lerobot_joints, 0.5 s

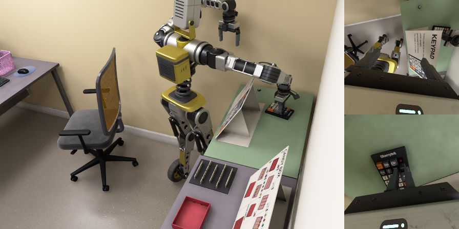R joints 88 85 -122 99 -96 56 -82, 325 -469 46, -1 1 -100, -99 -14 1, 16. L joints 125 -9 -82 86 125 -93 99, 260 -131 421, 0 0 -100, 0 -100 0, 110. Torso joints 477. Base. Camera -1010 -1199 1197, 47 64 -61, 74 -66 -12
{"right_j1.pos": 87.7, "right_j2.pos": 84.9, "right_j3.pos": -122.4, "right_j4.pos": 99.0, "right_j5.pos": -95.8, "right_j6.pos": 56.1, "right_j7.pos": -82.0, "right_grip.pos": 14, "left_j1.pos": 125.3, "left_j2.pos": -9.1, "left_j3.pos": -82.3, "left_j4.pos": 85.8, "left_j5.pos": 124.7, "left_j6.pos": -93.5, "left_j7.pos": 98.5, "left_grip.pos": 100, "t1.pos": 477.0, "forward.pos": 0.0, "left.pos": 0.0, "turn_left.pos": 0.0}

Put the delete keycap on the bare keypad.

{"right_j1.pos": 86.4, "right_j2.pos": 75.0, "right_j3.pos": -116.6, "right_j4.pos": 98.7, "right_j5.pos": -82.8, "right_j6.pos": 56.3, "right_j7.pos": -73.0, "right_grip.pos": 27, "left_j1.pos": 125.4, "left_j2.pos": -9.1, "left_j3.pos": -82.2, "left_j4.pos": 85.8, "left_j5.pos": 124.8, "left_j6.pos": -93.5, "left_j7.pos": 98.5, "left_grip.pos": 100, "t1.pos": 477.3, "forward.pos": 0.1, "left.pos": -0.1, "turn_left.pos": 0.0}
